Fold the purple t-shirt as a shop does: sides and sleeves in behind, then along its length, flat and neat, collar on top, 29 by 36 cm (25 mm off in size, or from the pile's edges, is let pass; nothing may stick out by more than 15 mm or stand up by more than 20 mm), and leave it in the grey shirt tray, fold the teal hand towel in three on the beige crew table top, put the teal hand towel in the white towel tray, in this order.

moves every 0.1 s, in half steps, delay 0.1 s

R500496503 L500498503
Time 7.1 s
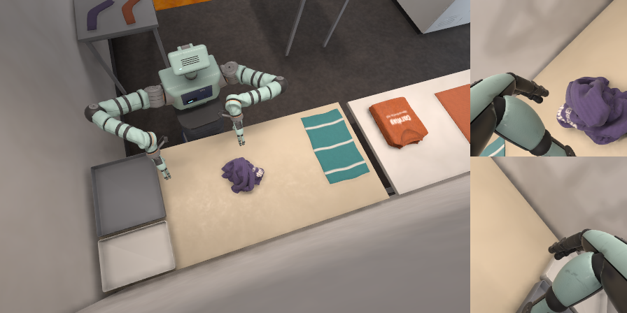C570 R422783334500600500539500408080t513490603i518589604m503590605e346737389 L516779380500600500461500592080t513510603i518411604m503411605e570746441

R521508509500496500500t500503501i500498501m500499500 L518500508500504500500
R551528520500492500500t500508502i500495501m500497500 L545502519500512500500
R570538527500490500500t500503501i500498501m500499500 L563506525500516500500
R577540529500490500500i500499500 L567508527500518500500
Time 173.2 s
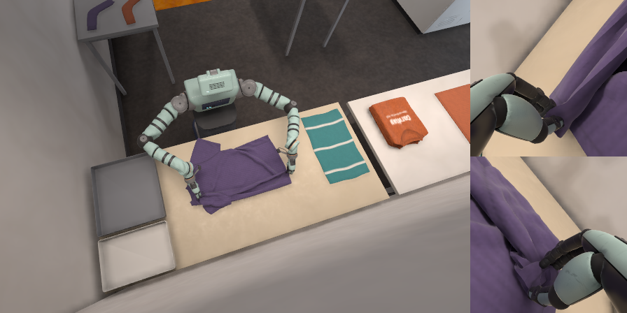C570 R456850315507599484537483409028t512519605i518560606m503561606e381803383 L600847352502600492479509597000t516464603i519452606m507455605e604815451

hold
hold
hold
Rt500498500i500501500
Rt500494500i500505500m500504500
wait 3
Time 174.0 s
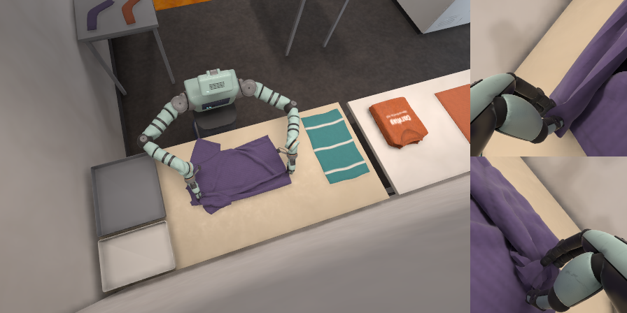C570 R456850315507599484537483409037t512514605i518564606m503564606e381803383 L600847352502600492479509597000t516464603i519452606m507455605e604815451

hold
hold
hold
Ri499502500m500501500
Rt501495500i499506500m500505500
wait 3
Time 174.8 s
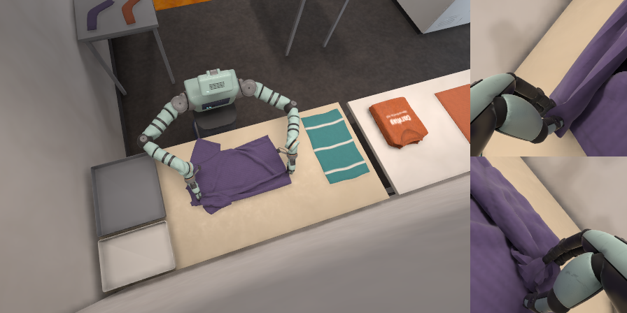C570 R456850315507599484537483409048t513509605i517570606m503569606e381803383 L600847352502600492479509597000t516464603i519452606m507455605e604815451

hold
R500494503i501502499m500501499
R500482500t500499500
R500464497497500500500m500502500
R502446493496500498500i500501500
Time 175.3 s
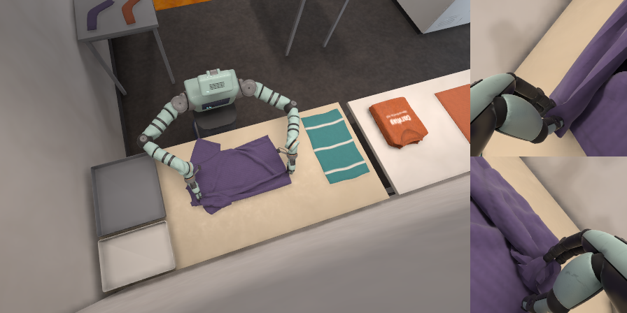C570 R456847315507598484537483409049t513508605i518571605m503570605e381802383 L600847352502600492479509597000t516464603i519452606m507455605e604815451

R504434489496500498500t500498500
R505438485
R507450481497500500500
R510466478496498498500
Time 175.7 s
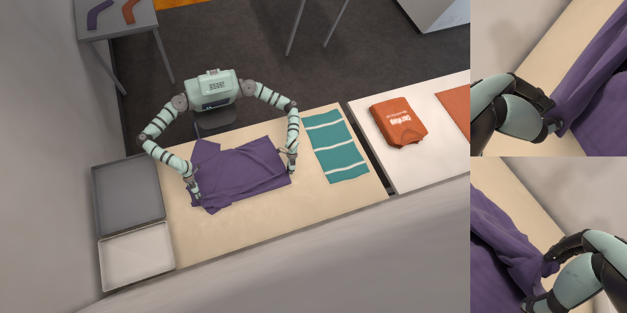C570 R458835311508598482537480409052t513507605i518572605m503572606e384798382 L600847352502600492479509597000t516464603i519452606m507455605e604815451

R513478475495498497500
R521484472492498497500
R527486467492496497500
R533488461493496498500
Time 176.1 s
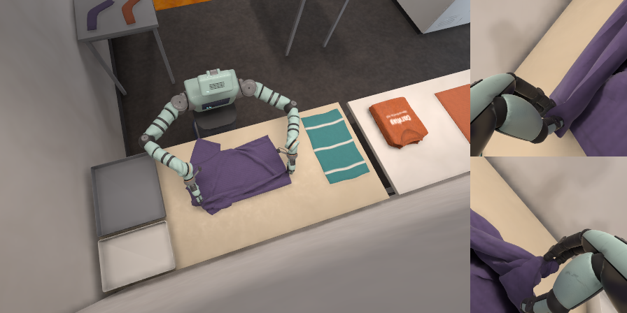C570 R462830305510597478539476411052t513506605i518572605m503572606e389798379 L600847352502600492479509597000t516464603i519452606m507455605e604815451

R536490456492498497500
R541492452492498497500
R542494454493496498500
R526496472
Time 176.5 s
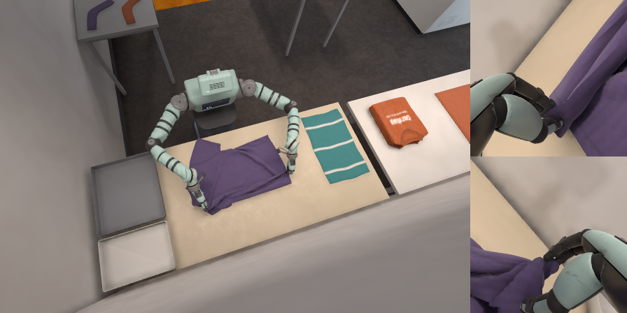C570 R471829294512596474540471413052t513506605i518571605m503572606e401800374 L600847352502600492479509597000t516464603i519452606m507455605e604815452

R508496493496500498500
hold
hold
hold
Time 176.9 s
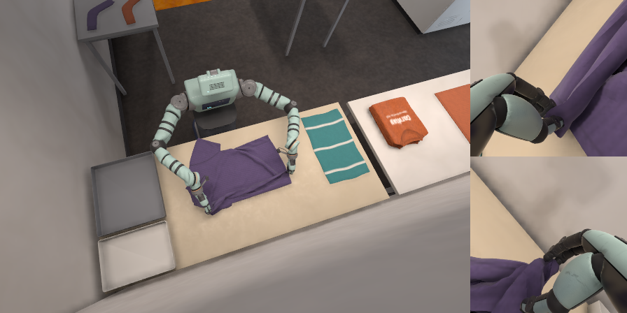C570 R473829292513595472541469414052t513506605i518571605m503572606e402801374 L600847352502600491479509597000t516464603i519452606m507455605e604815452

L500498503
hold
hold
hold
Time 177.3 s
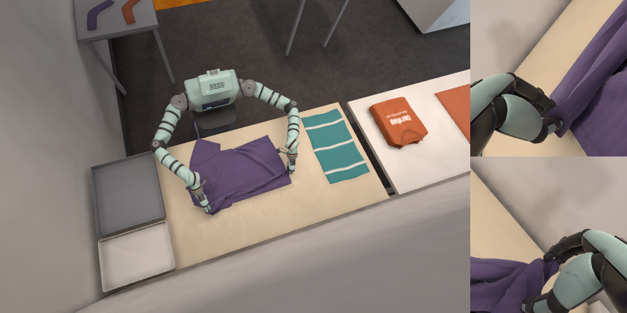C570 R473829292513595472541469414052t513506605i518571605m503572606e402801373 L600847352502600492479509597000t516464603i519452606m507455605e604815452

hold
R487506522504502502500
R475516542508502503500
R469518550508502503500
R469518550510502505500
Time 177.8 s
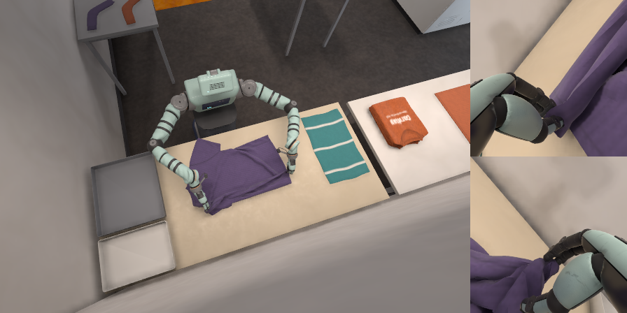C570 R469832299511596476540473412052t513506605i518571605m503572606e395800376 L600847352502600492479509597000t516464603i519452606m507455605e604815452

R471520549511502504500
R473520549511502504500
R473518549510502505500
R471520549511502504500
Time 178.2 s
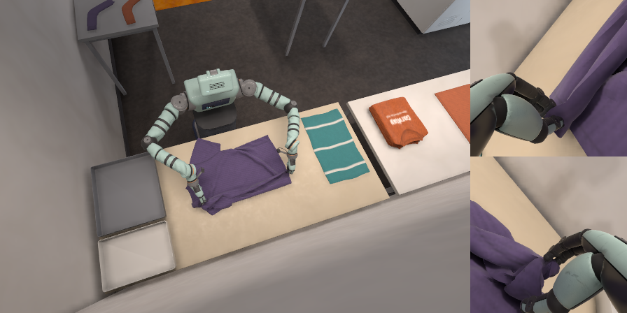C570 R462838311507598483539482410052t513506605i518571605m503572606e387799380 L600847352502600492479509597000t516464603i519452606m507455605e604815452

R471520549511502504500
R471518549510502505500
R471520549510502505500
R474518546511502504500
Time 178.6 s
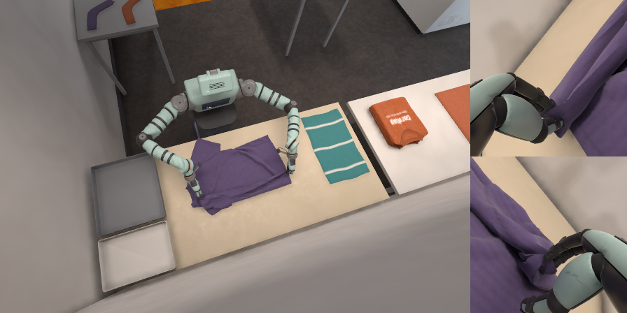C570 R456842320504599489538488408052t513506605i518571605m503572606e380798384 L600847352502600492479509597000t516464603i519452606m507455605e604815452

R483508530
hold
R500498503
hold
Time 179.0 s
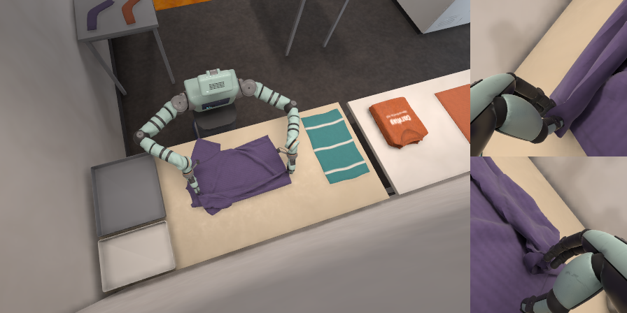C570 R454844324503600492538491408052t513506605i518571605m503572606e378798386 L600847352502600492479509597000t516464603i519452606m507455605e604815452

hold
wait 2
Rt500498500i499503501m500496498
Rt500493500i498509501m500484491
Rt500487500i496513500m501468474
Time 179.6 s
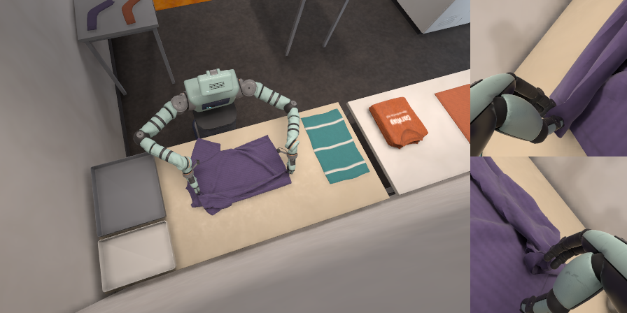C570 R454844324503600492538491408053t513504605i517576606m503565603e378798386 L600847352502600492479509597000t516464603i519452606m507455605e604815452

Rt500486499i496513498m502471467
Rt500490498m501483468
hold
hold
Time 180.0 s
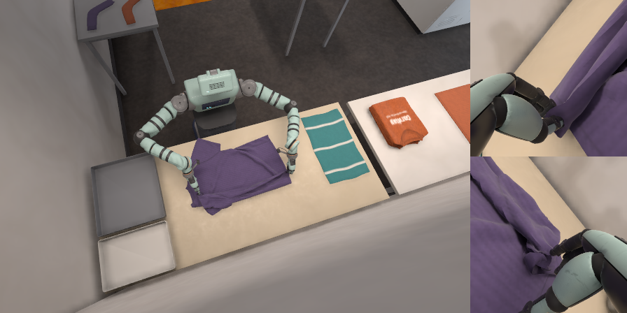C570 R454844324503600492538491408059t513491603i513587604m505536565e378798386 L600847352502600492479509597000t516464603i519452606m507455605e604815452

hold
hold
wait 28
R503476497497500500500t500504501i500498500
R506456495495500497500t500510502i500495501m501500499
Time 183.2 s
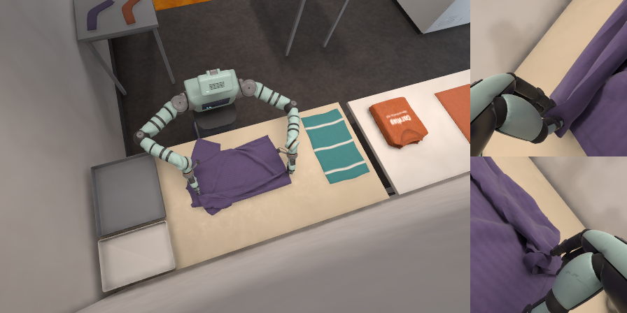C570 R454842323503600491538491408058t513490603i513586605m505536563e378797386 L600847352502600492479509597000t516464603i519452606m507455605e604815452

R508456491495500497500t500522503i500483503m501500498
R510466484493500498500t500506501i500498500m500501500
R515474477493500498500t500500499
R521480472496498498500t500497499i499508498m500500501
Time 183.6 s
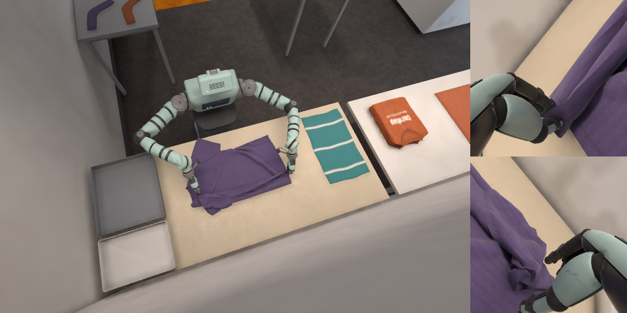C570 R457835319506599487538486408041t513502605i513575607m505537562e381796384 L600847352502600492479509597000t516464603i519452606m507455605e604815452

R524484464496496498500i499506498
R527486458495496497500t500503500i500501498
R532488451493496498500t500501500i500498499
R536490443t500510500i500496500m500500498
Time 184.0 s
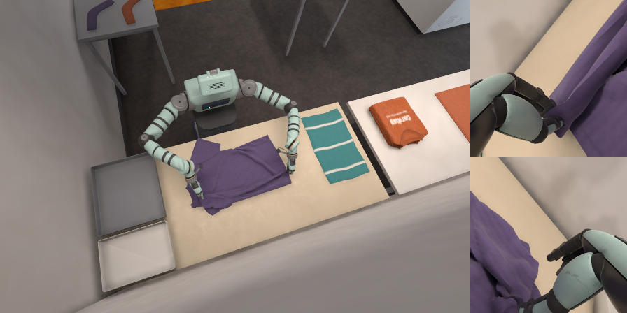C570 R463832309507598484540483410041t513503605i513576606m505536563e389797379 L600847352502600492479509597000t516464603i519452606m507455605e604815452

R539492435495498497500t500501500i500504499m500500499
R542494435495498497500t500502500i500500499
R524496461494498500500i500501499m500500501
R507498489i500498500
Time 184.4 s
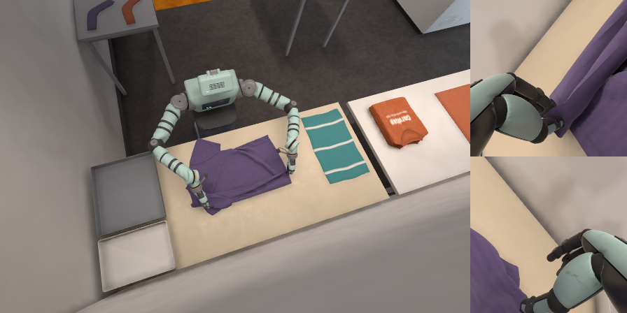C570 R471831297508598482542480411037t513506605i513576606m505536562e401799374 L600847352502600492479509597000t516464603i519452606m507455605e604815452

Rt500499500
Rt501513499i501486500m500500499
Rt500500499i500499500m499500500
Rt500502500i500499500m499500500
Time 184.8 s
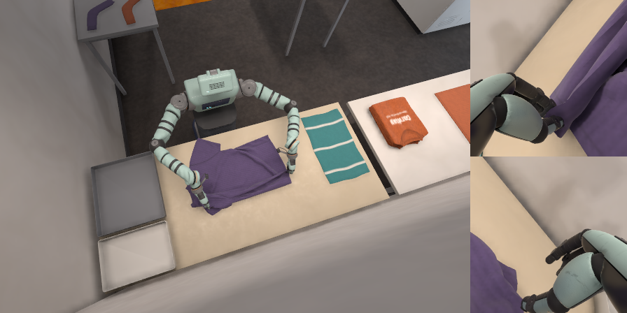C570 R471831296509598481542479412027t513512605i513568606m505536562e401799374 L600847352502600492479509597000t516464603i519452606m507455605e604815452

R503500495t499497500i499501499m500500501
R512512477503502500500
R521522463504504502500t500502500i500500499
R525526458504504502500t500501500i500499500
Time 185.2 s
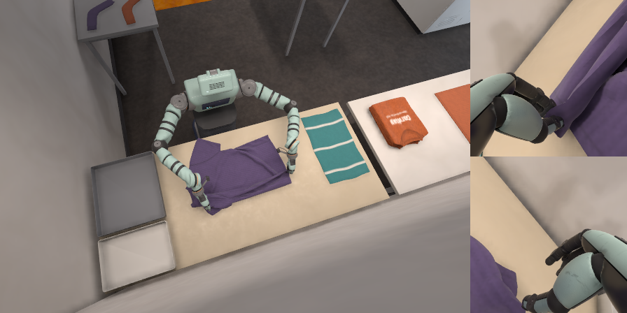C570 R474835291508598483541482411030t513510605i513569605m505536563e408801372 L600847352502600492479509597000t516464603i519452606m507455605e604815452

R522528461t501509499i501491499m500500498
R518528469501504502500t500503500i500496500m500500499
R513528475503504503500t500504500i500495500
R510526484503504503500t500504500i500496500e558500497
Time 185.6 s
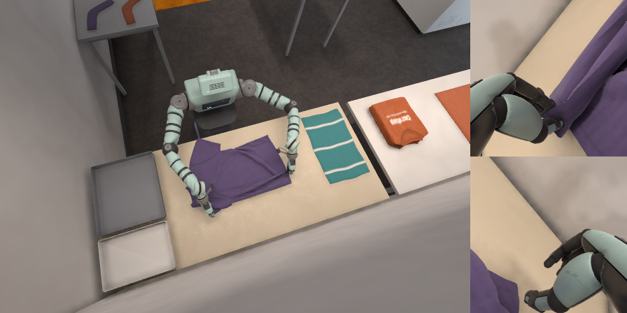C570 R478842283506599487539485409023t513515604i513564605m505536562e422804370 L600847352502600492479509597000t516464603i519452606m507455605e604815452

R506526492501504502500t500514498i501486498m500500498e546494498
R500526497501504502500t500501500i500499500m500500501e535504501
R497530503504504502500t499498501e530514501
R498534504t499495501i499505501e528518499
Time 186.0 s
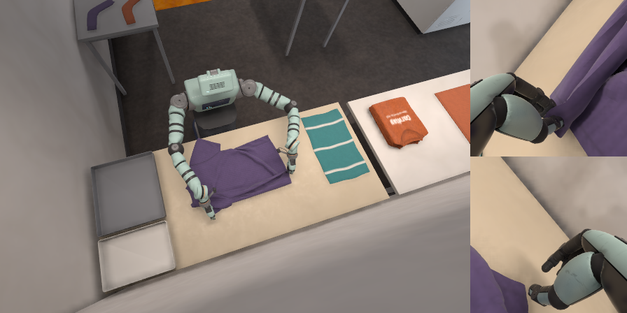C570 R479850282504599489536489408017t513519605i513560605m505536562e428804370 L600847352502600492479509597000t516464603i519452606m507455605e604815452

R500534506504502502500t500498500e530512501
R501524507504504502500e534500503
R497512505503504500500e534494503
Re524496500
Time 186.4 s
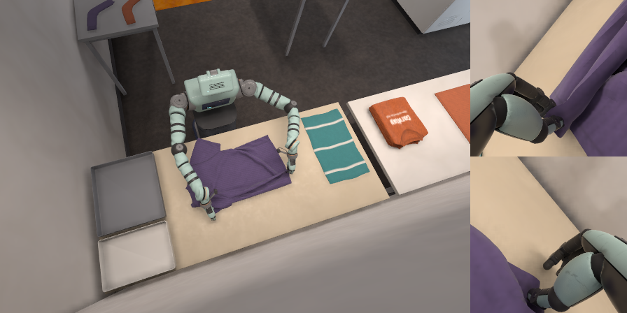C570 R479854282503600492534491407017t512519604i513561605m505536563e432802371 L600846352502600491479509597000t516464603i519452606m507455605e604815452

hold
Rt500498501
hold
hold
Rt501500500
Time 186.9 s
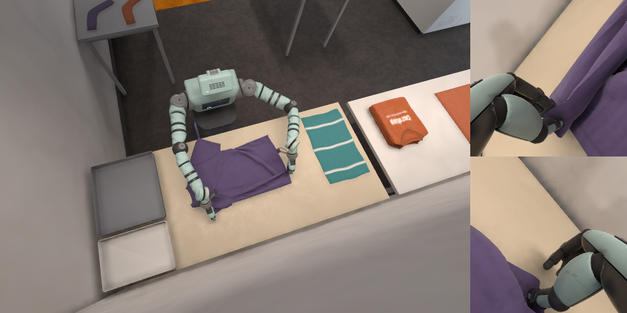C570 R479854282503600492534492406017t513519604i513561605m505536563e433802371 L600847352502600491479509597000t516464603i519452606m507455605e604815452

Rt501508499i501492499m500500499
Rt500501500i500498500m500501500
Rt501509498i501492498m500500499
Rt500498501i500502501
Rt500502500i500498500m500499500
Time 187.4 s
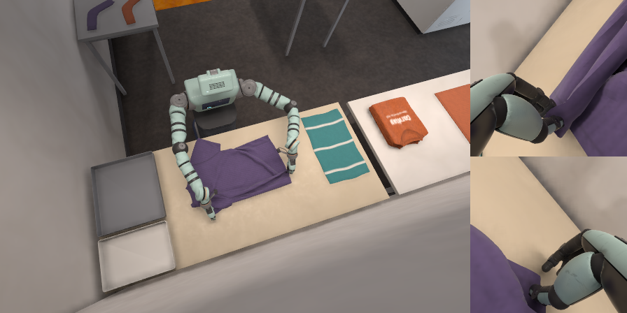C570 R479855282503600492534491406009t513524604i513556605m505536562e433802371 L600847352502600491479509597000t516464603i519452606m507455605e604815452

Rt501511497i501488497m500500499
Rt500499501i500499500m500500501
Rt501506499i501494499m500500499
Rt501514495i502487495m500500498
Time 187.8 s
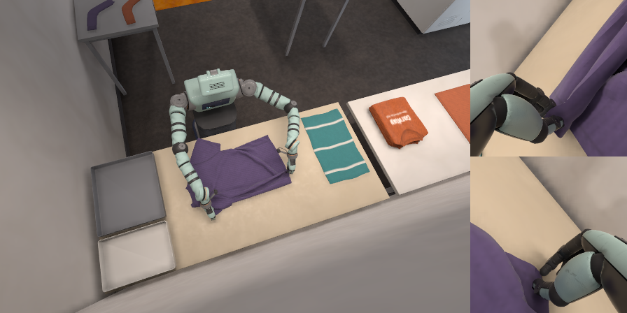C570 R479855282503600492534491406000t514531602i514549604m505536561e433802371 L600847352502600491479509597000t516464603i519452606m507455605e604815452

Rt502519492i503480491
Rt502520491i503480490m500500497
Rt502514494i502486493m500500497
Rt502512495i501488494
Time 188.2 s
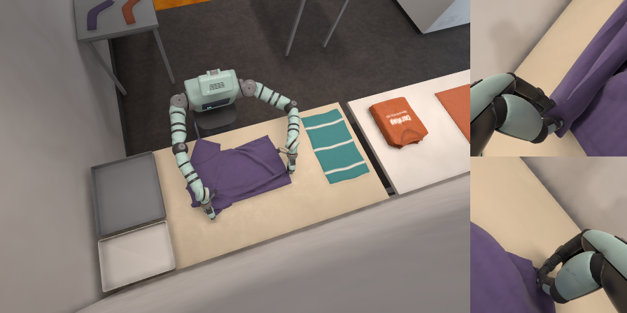C570 R479855282503600492534491406000t512537601i516543602m505536558e433802371 L600847352502600492479509597000t516464603i519452606m507455605e604815452

Rt502509497i500490496m500500497
Rt502509497
Rm500500497
Rt504519490i504480489
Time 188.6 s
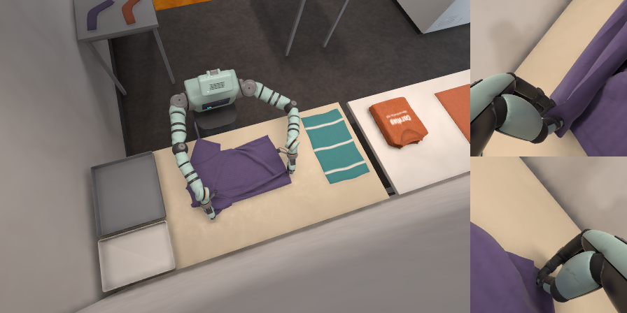C570 R479855282503600492534491406000t512537602i514544603m505536555e433802371 L600847352502600491479509597000t516464603i519452606m507455605e604815452

Rt504521488i505478487m500501498
Rt505524486i506476485
Ri505476484m500501499
Rt507524486
Rt508521488i504480487
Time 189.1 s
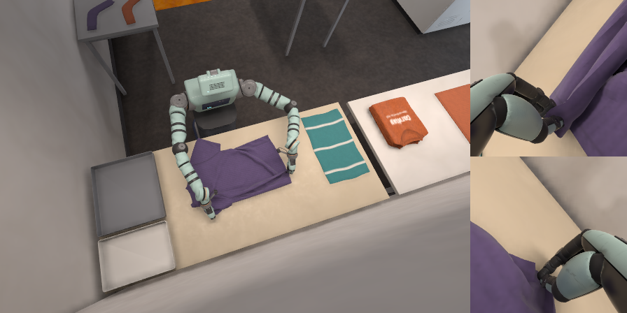C570 R479855282503600492534491406000t509545598i516533598m505538553e433802371 L600847352502600492479509597000t516464603i519452606m507455605e604815452

Rt507516491i502489494
Rt504488507i497516509m500499510
Rt504488508i497515509
Ri497511507
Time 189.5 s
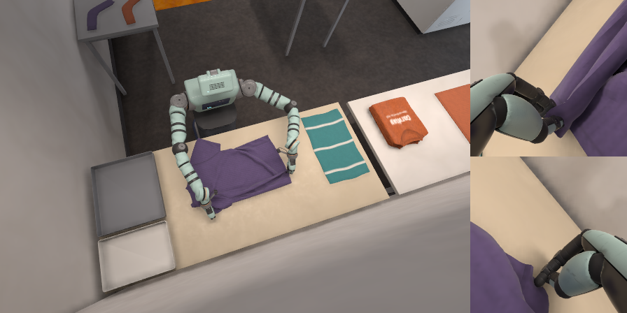C570 R479855282503600492534491406000t508544600i516534600m505537557e433802371 L600847352502600492479509597000t516464603i519452606m507455605e604815452

Rt505493504i499507504
Rt505494504i499505503
Rt506496504i499504502
Rt506498502
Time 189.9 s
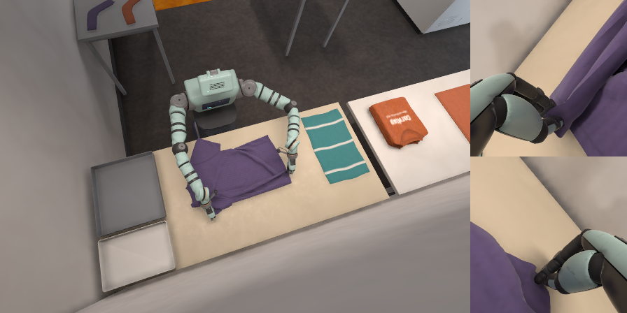C570 R479855282503600492534491406000t507542602i515536603m505537562e433802371 L600847352502600492479509597000t516464603i519452606m507455605e604815452

Rt507503500i500499500m500499500
Rt509520492i504484491m500499498
R498486504497500500500t511531483i506474481m500500497
R501464502493498498500t511533480i506473478
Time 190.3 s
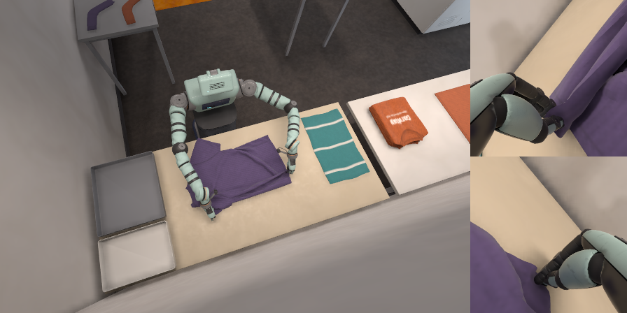C570 R480854281503600491534491407000t507545602i516531601m505539561e432801371 L600847352502600492479509597000t516464603i519452606m507455605e604815452

R503448500490498495500t511530481i505478482m500500497
R503444500489498496500t511527483i503488489m500500498
R504446499489498496500t511525484i502491493m500500498
R504446499489498496500t506490505i496521511m500499498
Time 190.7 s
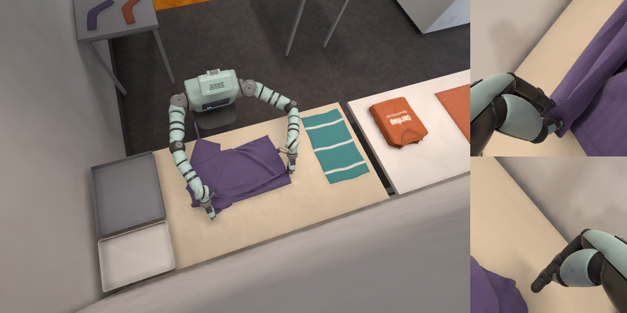C570 R481843280506598484536482408000t507551599i518521595m505543559e430795371 L600847352502600491479509597000t516464603i519452606m507455605e604815452

R503448497489498496500t506486505m500496500
R503446497490498495500m500495501
R503458500492498497500t506491502i499513505m500496502
R500480503m500497501
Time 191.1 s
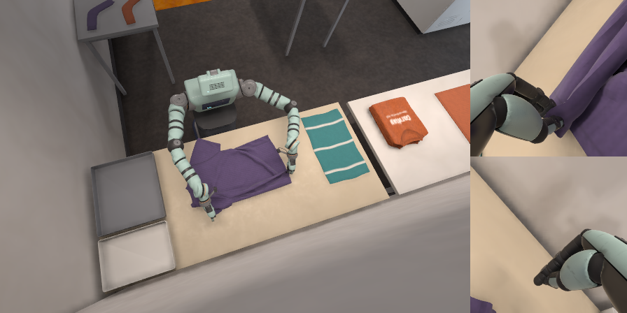C570 R482833278509597477536475410000t507543602i516534602m505538561e428791371 L600847352502600492479509597000t516464603i519452606m507455605e604815452

R498494504t505502499i501500501m500500497
Rt504498501i500504502m500500497
Rt504498501i500504502
Rt503494502i499507502m500499499
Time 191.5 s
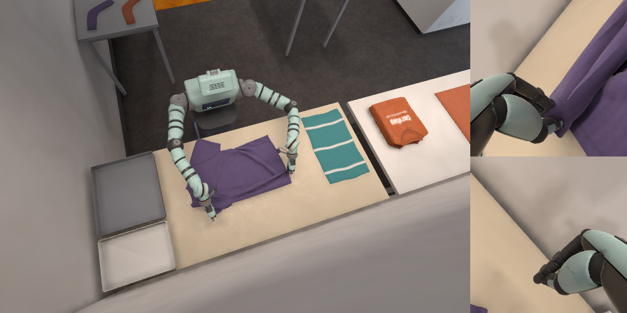C570 R483832278509597476536474410000t507541602i516536603m505538558e428791371 L600847352502600492479509597000t516464603i519452606m507455605e604815452

Rm500499501
R495498510i500507503m500499503
Ri500506502
Rm500500502
Rt503500500i501502501
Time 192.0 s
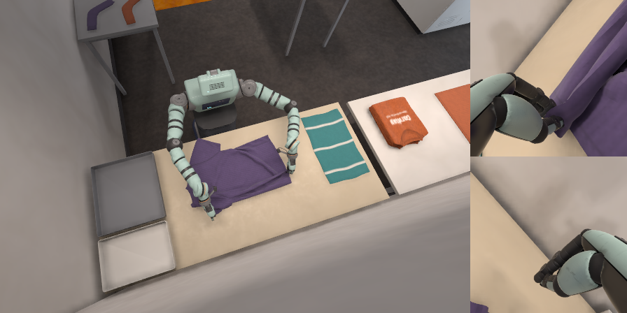C570 R482833278509597476536474410000t507540602i516537604m505537561e427790371 L600847352502600492479509597000t516464603i519452606m507455605e604815452

Rm500500499
Rt502500500i502502501m500500498
Rt501495501i501507502m500499500
Rt501483504i501521505m500499514
